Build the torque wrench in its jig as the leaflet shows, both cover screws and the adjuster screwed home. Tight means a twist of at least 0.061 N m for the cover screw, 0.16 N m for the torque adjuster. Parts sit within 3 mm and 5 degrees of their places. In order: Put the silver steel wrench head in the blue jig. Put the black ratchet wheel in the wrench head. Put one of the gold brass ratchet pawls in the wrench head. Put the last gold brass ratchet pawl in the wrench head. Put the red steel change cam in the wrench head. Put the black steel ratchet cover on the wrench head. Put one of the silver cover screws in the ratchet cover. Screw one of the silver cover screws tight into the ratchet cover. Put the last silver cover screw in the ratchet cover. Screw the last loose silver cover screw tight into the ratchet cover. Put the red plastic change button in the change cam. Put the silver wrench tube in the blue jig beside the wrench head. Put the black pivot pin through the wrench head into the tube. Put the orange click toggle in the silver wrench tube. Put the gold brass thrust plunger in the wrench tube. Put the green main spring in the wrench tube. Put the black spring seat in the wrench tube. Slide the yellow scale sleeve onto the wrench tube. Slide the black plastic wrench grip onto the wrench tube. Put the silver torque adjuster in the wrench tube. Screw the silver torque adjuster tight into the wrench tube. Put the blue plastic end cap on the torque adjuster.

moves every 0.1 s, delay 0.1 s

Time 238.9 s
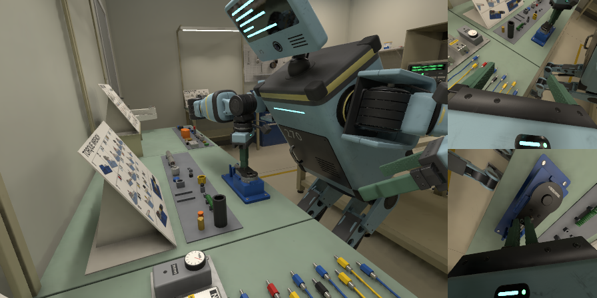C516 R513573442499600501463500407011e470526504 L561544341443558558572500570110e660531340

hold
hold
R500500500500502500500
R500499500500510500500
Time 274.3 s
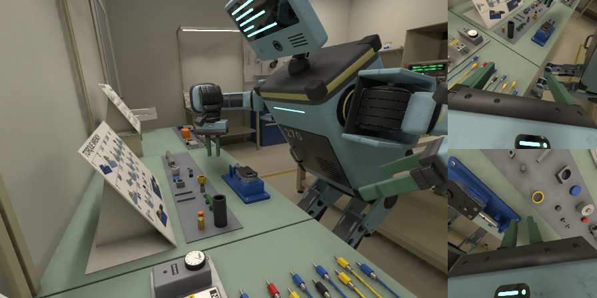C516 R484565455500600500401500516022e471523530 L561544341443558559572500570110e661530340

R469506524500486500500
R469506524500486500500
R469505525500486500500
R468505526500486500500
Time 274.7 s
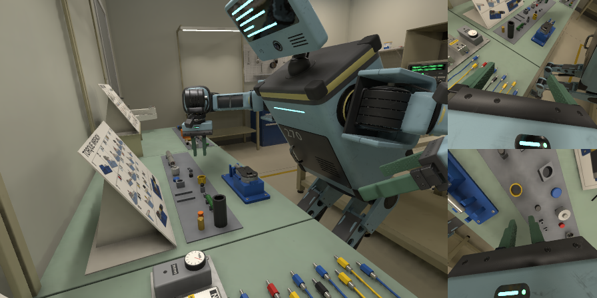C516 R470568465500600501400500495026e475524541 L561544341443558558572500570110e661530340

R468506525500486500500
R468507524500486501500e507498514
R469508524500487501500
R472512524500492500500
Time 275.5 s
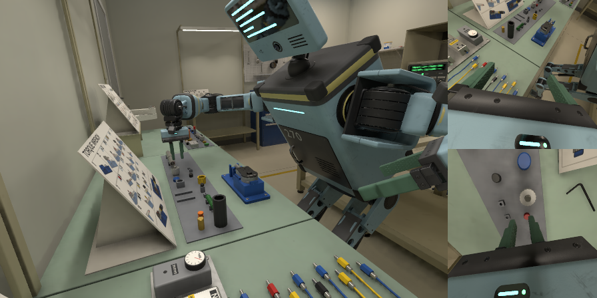C516 R443578485500600501406500466026e480527552 L561544341443558558572500570110e660531340

R497513503
R500508501
R500505500
R500503500
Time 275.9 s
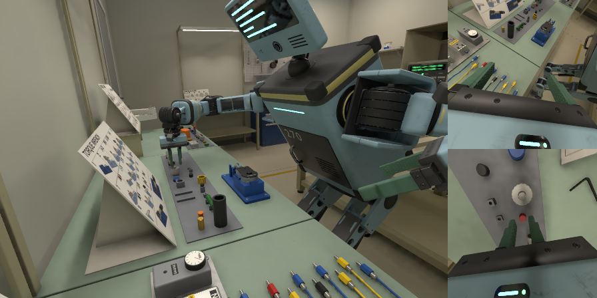C516 R441584486500600501406500467026e481530552 L561544341443558558572500570110e660531340

R500503500
hold
hold
hold
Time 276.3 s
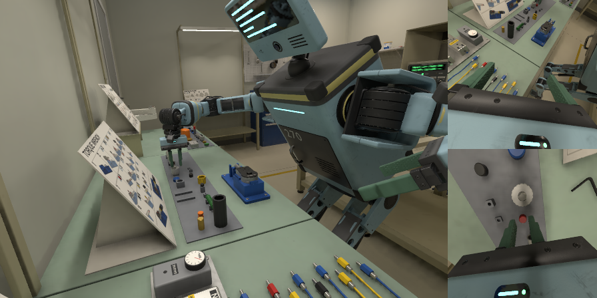C516 R441586487500600501406500467026e481530552 L561544341443558558572500570110e660531340

R500502500
R500504499
R499505499
R499505499
R500505500
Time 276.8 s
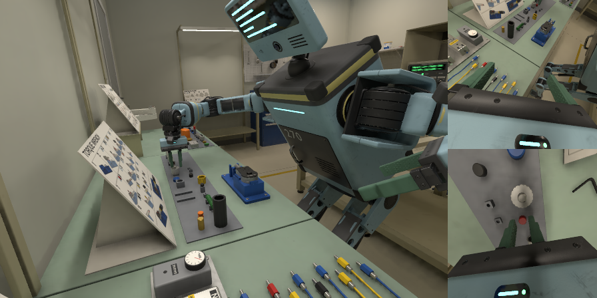C516 R441587486500600501406500467026e481531552 L561544341443558558572500570110e660531340

R501505500
R500504500
R500503500
hold
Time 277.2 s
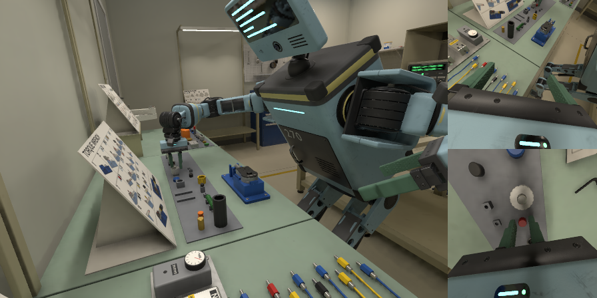C516 R441589486500600501406500467026e481532552 L561544341443558558572500570110e660531340

hold
R500500500500500500474
hold
hold
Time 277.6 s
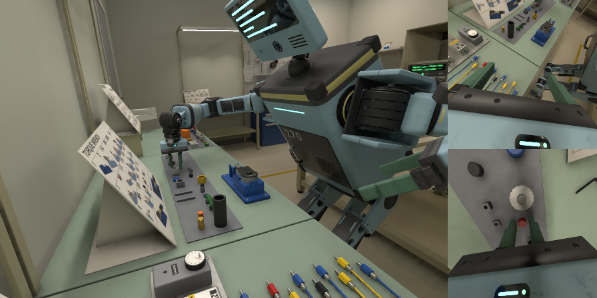C516 R441590486500600501406500467019e481532552 L561544341443558558572500570110e660531340

hold
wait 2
R501495500
R501489500
R502481499
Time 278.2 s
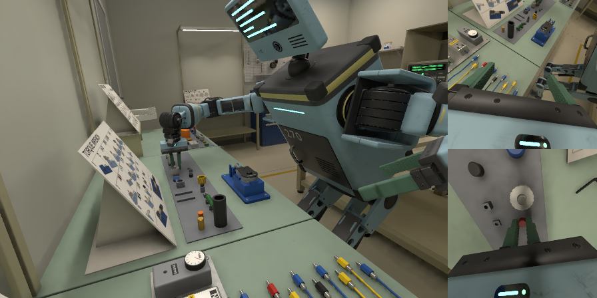C516 R441589486500600501406500467016e481532552 L561544341443558558572500570110e660531340

R505474497
R511469493
R517468489e498486498
R523474483e496488495
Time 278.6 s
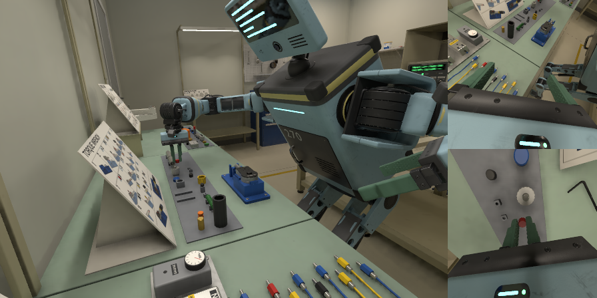C516 R444578485500600501406500467016e480528552 L561544341443558558572500570110e660531340

R529482479e495493493
R532490477e494497491
R532492476
R532495475
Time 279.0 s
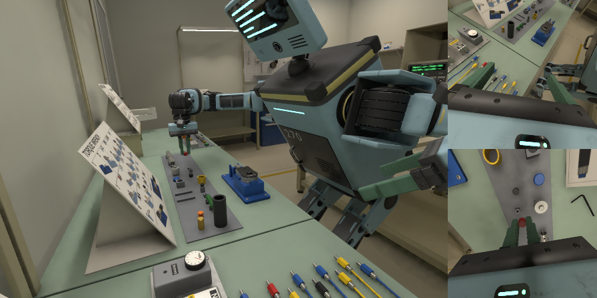C516 R456569477499600501406500467016e479524549 L561544341443558558572500570110e660531340

R532495474
R532496475
R532496476
R532495475
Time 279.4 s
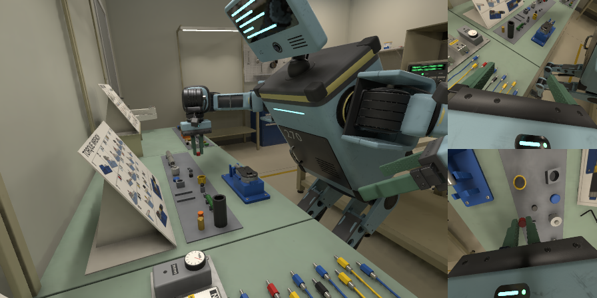C516 R471567466499600501406500467016e475524542 L561544341443558558572500570110e660531340

R532495474
R533495474e491494471
R533495475e492493468
R533497474e493495466
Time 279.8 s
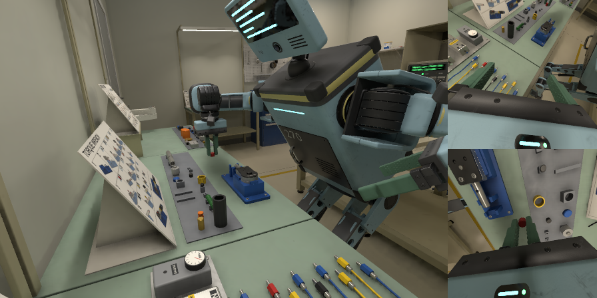C516 R486565455500600501406500467016e471522530 L561544341443558558572500570110e660531340

R533499474
R532501476
R532504478
R529505479
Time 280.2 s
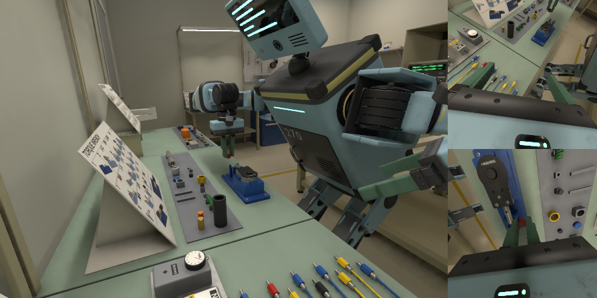C516 R501564445500600501406500467016e469521514 L561544341443558559572500570110e661530340

R524505482
R515506488
R507507494
R502506498
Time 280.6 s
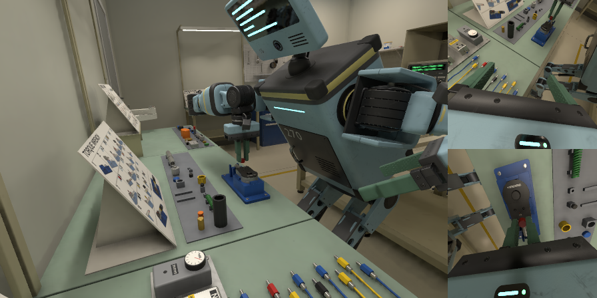C516 R512567438500600501406500467016e470522501 L561544341443558559572500570110e661530340

R501504500
R500503500
R499503499
hold
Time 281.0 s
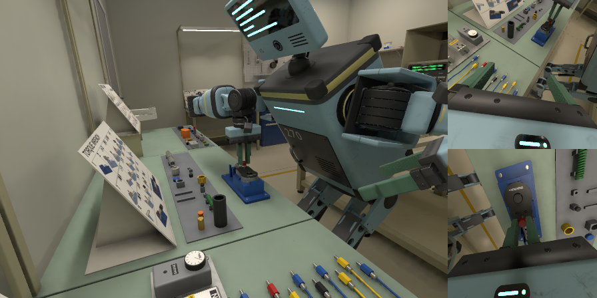C516 R512569437500600501406500467016e470523500 L561544341443558558572500570110e661530340

R500500500
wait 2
R500501499
hold
R501501499
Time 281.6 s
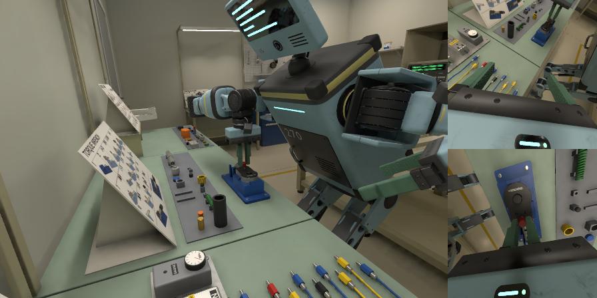C516 R512569437500600501406500467016e470524500 L561544341443558558572500570110e661530340

hold
R500501500
R500501500
hold
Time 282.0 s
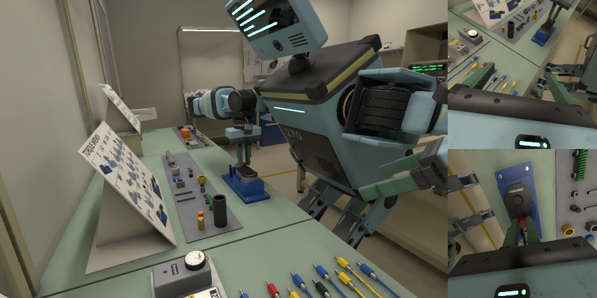C516 R512570436500600501406500467016e470524500 L561544341443558558572500570110e661530340

hold
R500500499
hold
R500501499
hold
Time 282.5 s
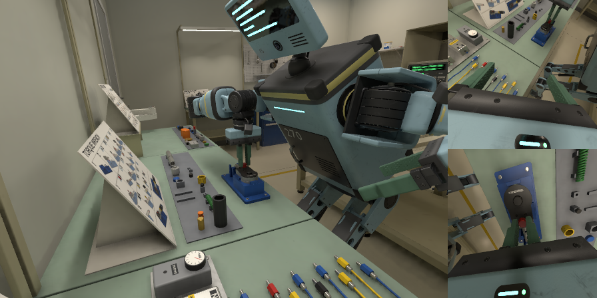C516 R512570436500600501406500467016e470524500 L561544341443558558572500570110e661530340

R500501500
R500502500
hold
R500502500
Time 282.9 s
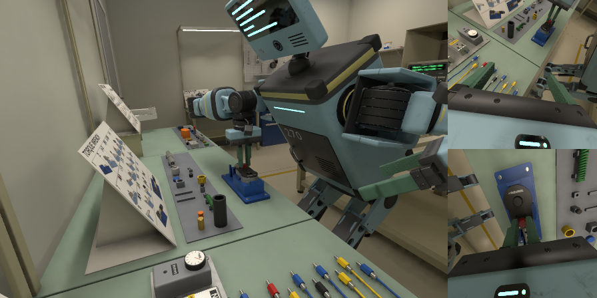C516 R513570436500600501406500467016e470524499 L561544341443558558572500570110e661530340

R500502500
R500502500
hold
hold
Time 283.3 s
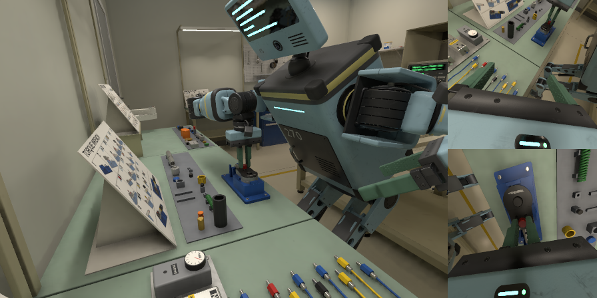C516 R513571436500600501406500467016e470525499 L561544341443558558572500570110e661530340

hold
R500501499
R500502500
R500502500
R500502500
R499503499
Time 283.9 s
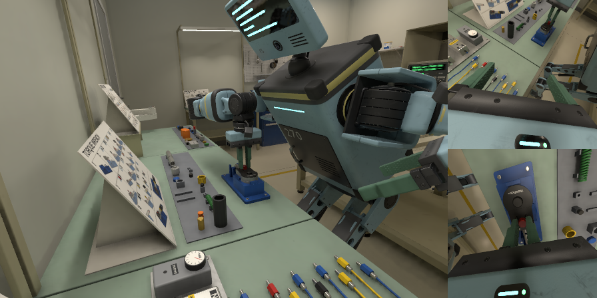C516 R513572436500600501406500467016e470525500 L561544341443558558572500570110e661530340

R499503499
R499504499
R500505499
hold
hold
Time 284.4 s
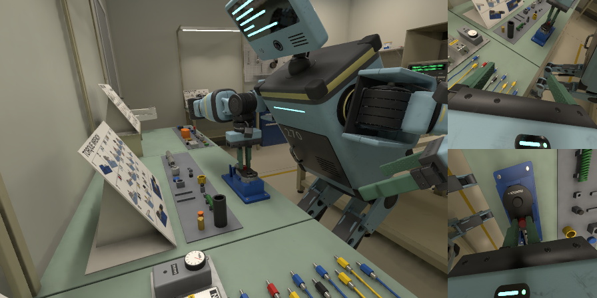C516 R513572436500600501406500467016e470525499 L561544341443558558572500570110e661530340

hold
R499503499
R499502499
R499501499
R500499499
hold
R500498499
hold
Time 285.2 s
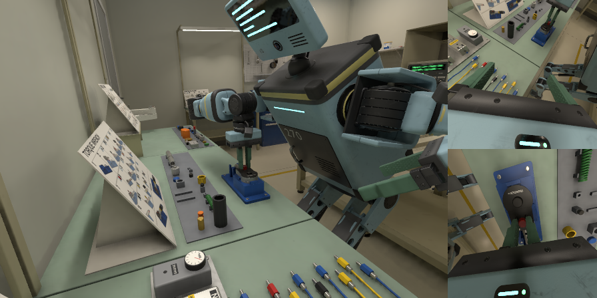C516 R513572436500600501406500467016e470525499 L561544341443558558572500570110e661530340

hold
hold
hold
R499499500
hold
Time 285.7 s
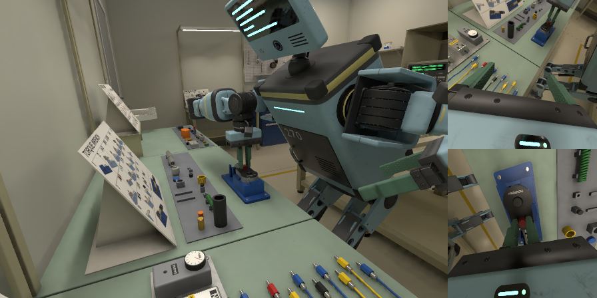C516 R513571436500600501406500467016e470525499 L561544341443558558572500570110e661530340

R500499500
hold
hold
hold
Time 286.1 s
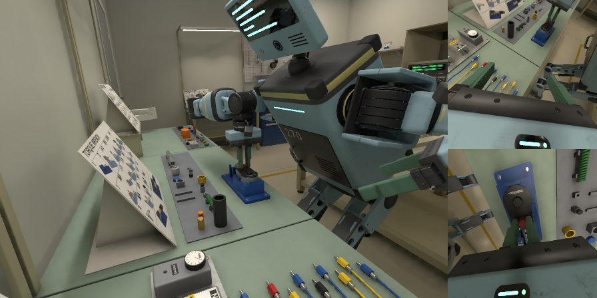C516 R512571436500600501406500467016e470525499 L561544341443558558572500570110e661530340

hold
R500498500
R500497500
R500497500
R500497500
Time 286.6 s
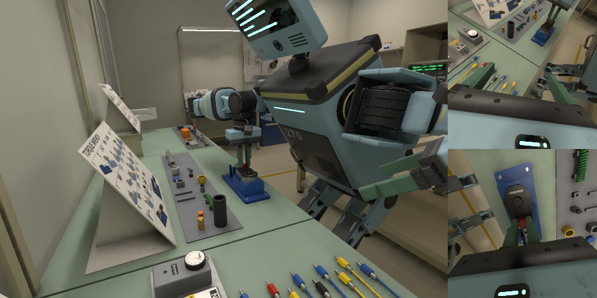C516 R512570436500600501406500467016e470524499 L561544341443558558572500570110e661530340

hold
R500499501
hold
hold
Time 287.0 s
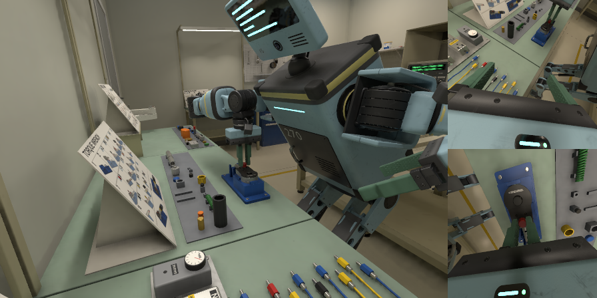C516 R512569436500600501406500467016e470524499 L561544341443558558572500570110e661530340

R500501500
hold
R500502500
R499503500
R499503500
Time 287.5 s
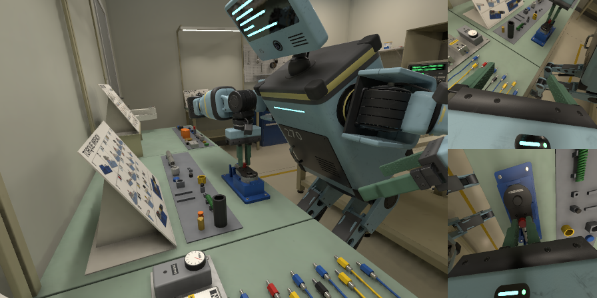C516 R512570436500600501406500467016e470524500 L561544341443558558572500570110e661530340

R500503500
R500505500
R499505499
R499503500
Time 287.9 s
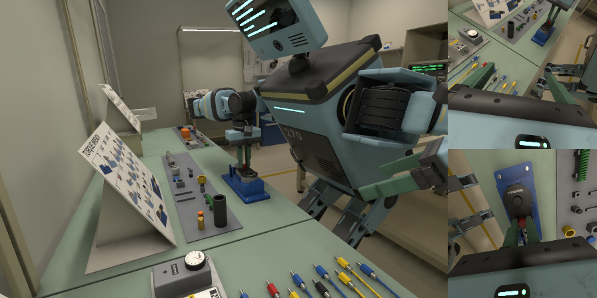C516 R512571436500600501406500467016e470525500 L561544341443558558572500570110e661530340

R500503500
R500504500
R499505500
R499507500
R499508500
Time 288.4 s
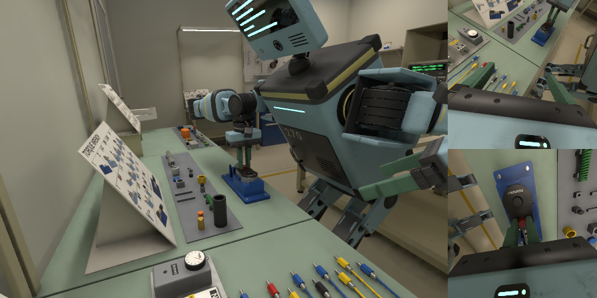C516 R512572436500600501406500467016e470526500 L561544341443558558572500570110e661530340

R499509500
hold
R499507501
hold
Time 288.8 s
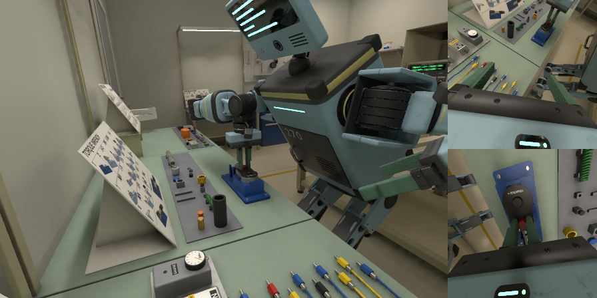C516 R512573436500600501406500467017e470526500 L561544341443558558572500570110e661530340

hold
R499505500e499498500
R499503500
R499502500
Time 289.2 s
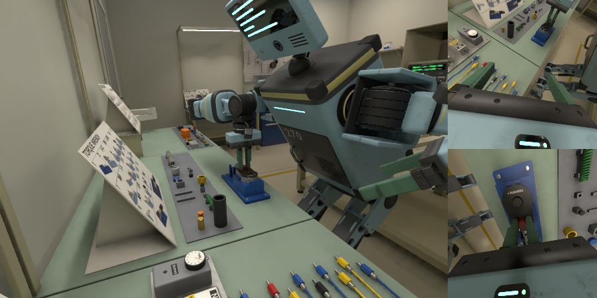C516 R512573436500600501406500467016e470525500 L561544341443558558572500570110e660531340

R499500500
R499499499
R499498499
hold
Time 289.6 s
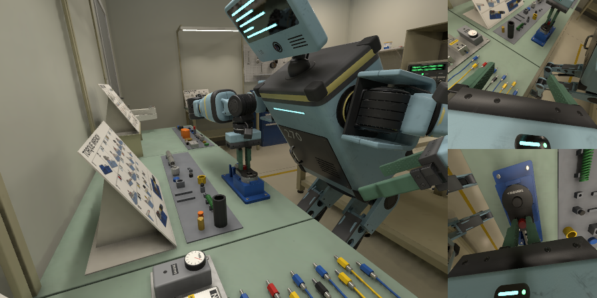C516 R512573436500600501406501467016e470525500 L561544341443558558572500570110e660531340

R499498499
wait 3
R500499500
R500501500500500501514
R500501500500500500507
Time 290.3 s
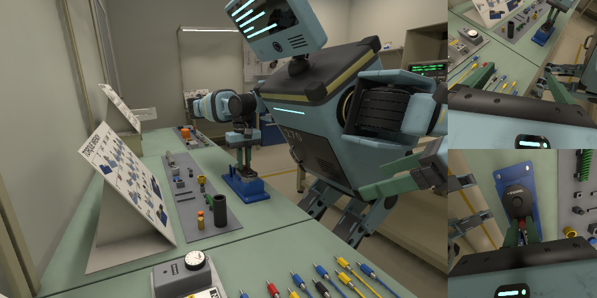C516 R512573436500600501406500467016e470525500 L561544341443558558572500570110e660531340

hold
hold
hold
R500497500
R500494500
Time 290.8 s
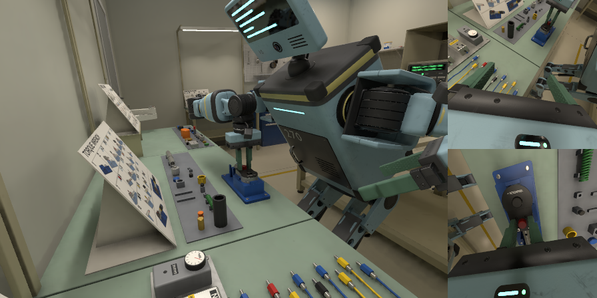C516 R512573436500600501406500467023e470525500 L561544341443558558572500570110e660531340

R500491500
R501489500
R501492500
hold
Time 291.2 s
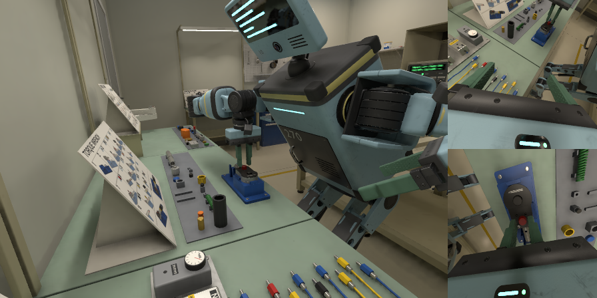C516 R512569436500600501406500467023e470523500 L561544341443558558572500570110e660531340

hold
hold
R497497502
R493494505
R486490510
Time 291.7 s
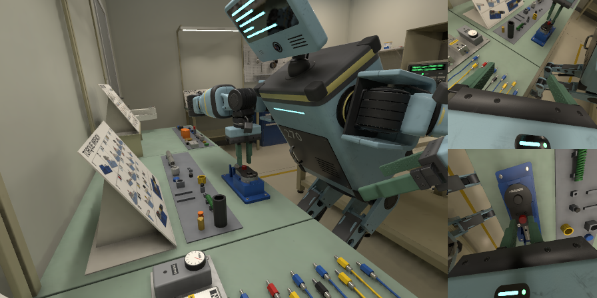C516 R512568437500600501406500467023e470522500 L561544341443558558572500570110e660531340

R480488516500500501505
R474491522
R470495525500499500500
R468499527
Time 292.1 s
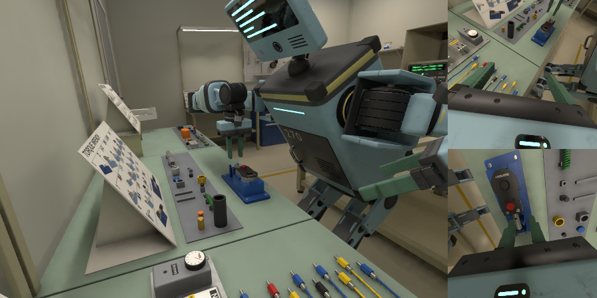C516 R503563443499600501406499467028e469520511 L561544341443558559572500570110e660531340

R468500529500500500504
R468500529
R469501529500500500503
R470503529e511500534
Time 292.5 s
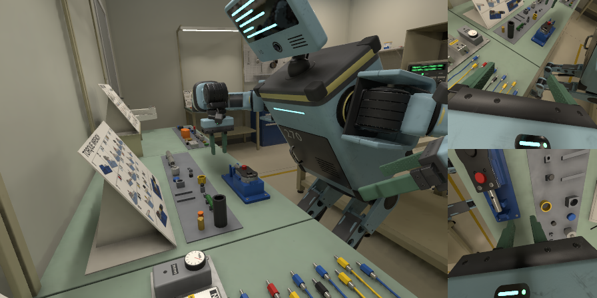C516 R489563455500600500406500466032e471522529 L561544341443558558572500570110e660531340

R470504528500500500503e512500531
R470505528e512502528
R470506528e512503526
R470507529e513503524
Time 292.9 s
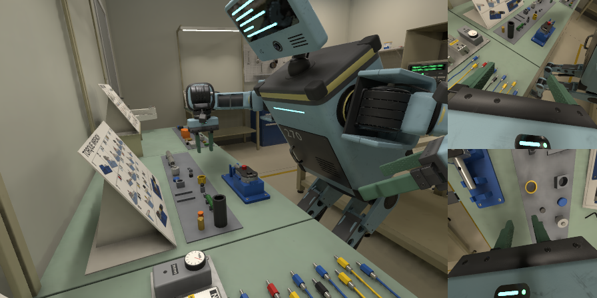C516 R475565467500600500406500466038e476523543 L561544341443558558572500570110e660531340

R470506530
R470507530
R470506530
R469505530
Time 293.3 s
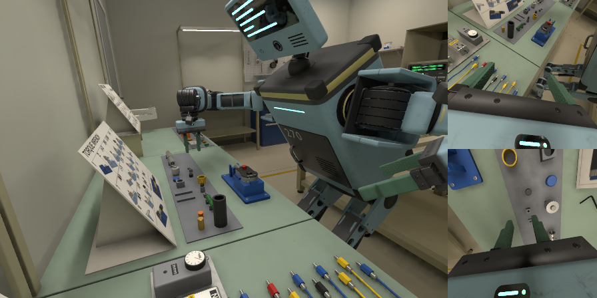C516 R461568480500600500406500466038e481524553 L561544341443558559572500570110e661530340

R469504530
R470504529
R470505529
R472508530500500501500
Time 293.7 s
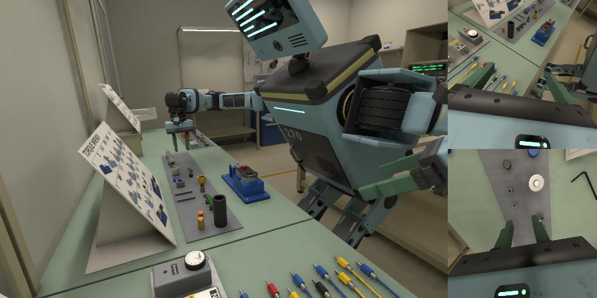C516 R447570493500600500406500466038e485525559 L561544341443558558572500570110e661530340

R474510530
R478510527
R482510522
R487508515
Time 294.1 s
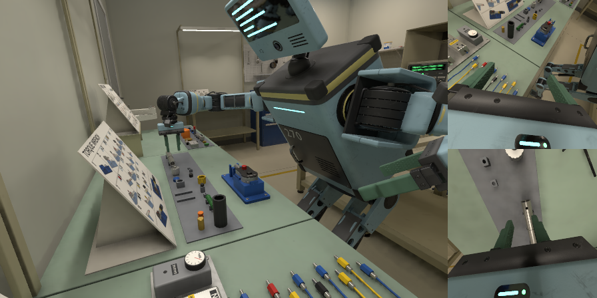C516 R435574505500600500406500466038e487526562 L561544341443558558572500570110e661530340

R491505509
hold
hold
hold
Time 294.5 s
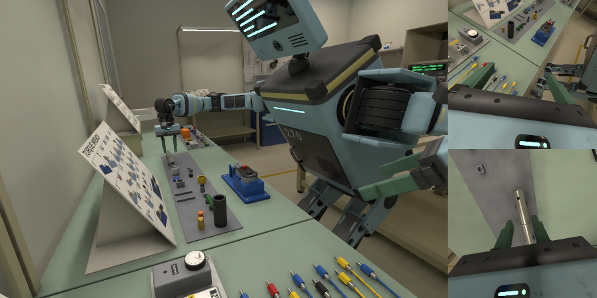C516 R430576509500600500406500466038e487527562 L561544341443558558572500570110e661530340

R500500500
hold
R499501502
R498502504
R498505508
